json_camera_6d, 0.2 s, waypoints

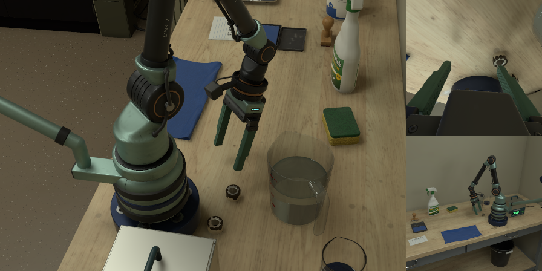R 52 34 1064, -22 83 52, 43 56 -71, 77. Camera 825, -7 -73 -69
{"arm": {"position": [0.052, 0.034, 1.064], "rotation": [0.877, -0.066, 0.477, 0.429, 0.556, -0.712], "gripper": 0.077}}

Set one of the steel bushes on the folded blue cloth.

{"arm": {"position": [0.062, 0.050, 1.057], "rotation": [0.913, -0.005, 0.408, 0.333, 0.589, -0.737], "gripper": 0.077}}
